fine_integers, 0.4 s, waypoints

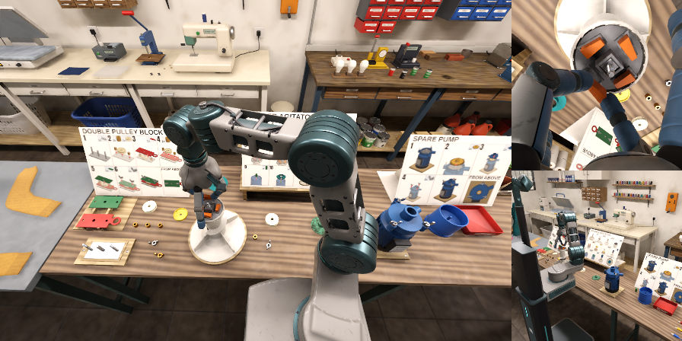R 371 338 236, 0 1 -100, -4 100 1, 18, tips 0 -18 157, 97 0 156, 0 19 158, -97 0 156. Base. Head 3 49. Camera 18 168 763, 66 3 -75, 5 -100 0
37109,33754,23637,-669,31392,79,1804,0,-1846,15695,9738,0,15564,0,1857,15770,-9725,0,15553,0,0,0,523,8482

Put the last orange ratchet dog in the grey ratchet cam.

37338,33278,22191,-11,31360,2122,375,0,-460,15035,9768,0,15548,0,-435,14471,-9692,0,15569,-1,2,2,546,8480
